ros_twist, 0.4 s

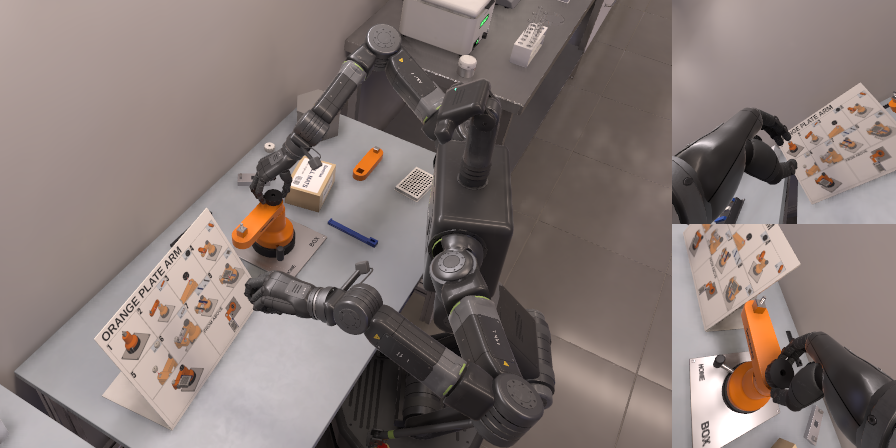R 484 -108 186, -1 0 -100, 90 43 -1, 40, tips 13 19 124, 24 75 125, 6 74 125, -10 42 57, -22 41 52. L 400 369 373, 51 -14 -85, -82 22 -53, 30, tips 15 -24 124, 24 -69 126, 6 -69 125, -10 -40 66, -22 -40 59. Base. Camera 222 1128 1423, 5 -69 -73, -99 -14 7

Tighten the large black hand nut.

right_twist: {linear: {x: 0.000, y: 0.000, z: 0.000}, angular: {x: 0.00, y: 0.00, z: -1.94}}
right_gripper: {position: 0.025}
right_thumb: {thumb_x: 0.000, thumb_y: 0.000, thumb_z: 0.000}
right_index: {index_x: 0.000, index_y: 0.000, index_z: 0.000}
right_middle: {middle_x: 0.000, middle_y: 0.000, middle_z: 0.000}
right_ring: {ring_x: -0.001, ring_y: 0.003, ring_z: -0.002}
right_little: {little_x: -0.001, little_y: 0.002, little_z: -0.002}
left_twist: {linear: {x: -0.001, y: 0.000, z: 0.000}, angular: {x: 0.00, y: 0.00, z: 0.00}}
left_gripper: {position: 0.030}
left_thumb: {thumb_x: 0.000, thumb_y: 0.000, thumb_z: 0.000}
left_index: {index_x: 0.000, index_y: 0.000, index_z: 0.000}
left_middle: {middle_x: 0.000, middle_y: 0.000, middle_z: 0.000}
left_ring: {ring_x: 0.000, ring_y: 0.000, ring_z: 0.000}
left_little: {little_x: 0.000, little_y: 0.000, little_z: 0.000}
cmd_vel: {linear: {x: 0.000, y: 0.000}, angular: {z: 0.000}}
